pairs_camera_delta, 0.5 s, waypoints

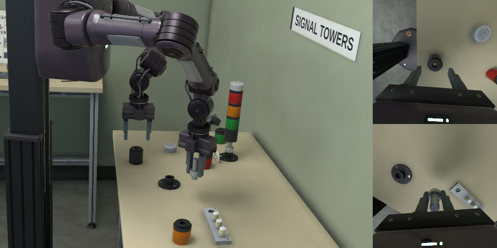R 27 145 1574, -8 94 34, 83 25 -49, 30. L -176 44 1819, -8 94 34, 98 2 19, 68. Base. Camera 1538, 8 -94 -34

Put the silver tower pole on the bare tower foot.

R: position x=-40 y=-20 z=+46 rotation rx=+4.3 ry=-51.1 rz=-18.2 grip=-30 | L: position x=+0 y=+0 z=-1 | base forward=+0 left=+0 turn_left=+0.0
